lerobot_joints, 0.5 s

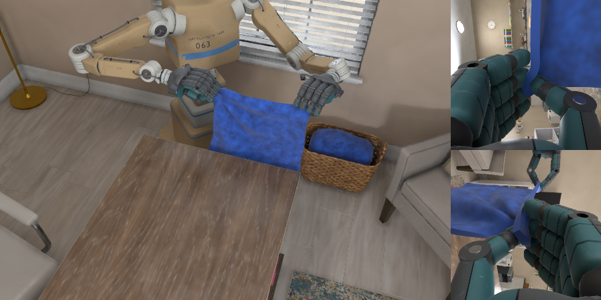R joints 5 83 135 69 -13 15, 526 -199 1051, 72 67 -14, 10 11 99, 0, tips 0 -14 180, 43 8 183, 14 8 183, -14 8 183, -43 8 183. L joints 57 26 66 95 -62 -55, 783 81 1066, 46 -89 -6, -3 5 -100, 0, tips 0 17 180, 43 -4 183, 14 -4 183, -14 -4 183, -43 -4 183. Torso joints 367. Camera 1728 -750 2145, -61 31 -73, 45 89 0
{"right_j1.pos": 4.6, "right_j2.pos": 83.2, "right_j3.pos": 135.5, "right_j4.pos": 69.4, "right_j5.pos": -13.5, "right_j6.pos": 14.9, "right_grip.pos": 0, "right_thumb_x.pos": 0.0, "right_thumb_y.pos": -13.5, "right_thumb_z.pos": 180.1, "right_index_x.pos": 42.7, "right_index_y.pos": 8.0, "right_index_z.pos": 183.3, "right_middle_x.pos": 14.2, "right_middle_y.pos": 8.1, "right_middle_z.pos": 183.4, "right_ring_x.pos": -14.2, "right_ring_y.pos": 8.0, "right_ring_z.pos": 183.3, "right_little_x.pos": -42.7, "right_little_y.pos": 8.0, "right_little_z.pos": 183.3, "left_j1.pos": 57.1, "left_j2.pos": 26.0, "left_j3.pos": 66.5, "left_j4.pos": 94.6, "left_j5.pos": -62.3, "left_j6.pos": -55.0, "left_grip.pos": 0, "left_thumb_x.pos": 0.0, "left_thumb_y.pos": 17.1, "left_thumb_z.pos": 179.7, "left_index_x.pos": 42.7, "left_index_y.pos": -4.3, "left_index_z.pos": 183.5, "left_middle_x.pos": 14.2, "left_middle_y.pos": -4.4, "left_middle_z.pos": 183.5, "left_ring_x.pos": -14.2, "left_ring_y.pos": -4.4, "left_ring_z.pos": 183.5, "left_little_x.pos": -42.7, "left_little_y.pos": -4.3, "left_little_z.pos": 183.4, "t1.pos": 367.2}

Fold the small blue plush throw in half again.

{"right_j1.pos": 7.6, "right_j2.pos": 79.8, "right_j3.pos": 136.1, "right_j4.pos": 34.3, "right_j5.pos": -26.4, "right_j6.pos": 49.5, "right_grip.pos": 0, "right_thumb_x.pos": 0.0, "right_thumb_y.pos": 11.5, "right_thumb_z.pos": 167.2, "right_index_x.pos": 42.7, "right_index_y.pos": -1.5, "right_index_z.pos": 179.0, "right_middle_x.pos": 14.2, "right_middle_y.pos": -1.5, "right_middle_z.pos": 179.0, "right_ring_x.pos": -14.2, "right_ring_y.pos": -1.5, "right_ring_z.pos": 179.0, "right_little_x.pos": -42.7, "right_little_y.pos": -1.6, "right_little_z.pos": 179.0, "left_j1.pos": 61.0, "left_j2.pos": 18.8, "left_j3.pos": 64.4, "left_j4.pos": 80.5, "left_j5.pos": -53.5, "left_j6.pos": -49.1, "left_grip.pos": 0, "left_thumb_x.pos": 0.0, "left_thumb_y.pos": -5.6, "left_thumb_z.pos": 168.3, "left_index_x.pos": 42.7, "left_index_y.pos": 6.3, "left_index_z.pos": 178.1, "left_middle_x.pos": 14.2, "left_middle_y.pos": 6.3, "left_middle_z.pos": 178.1, "left_ring_x.pos": -14.2, "left_ring_y.pos": 6.3, "left_ring_z.pos": 178.1, "left_little_x.pos": -42.7, "left_little_y.pos": 6.4, "left_little_z.pos": 178.1, "t1.pos": 367.3}
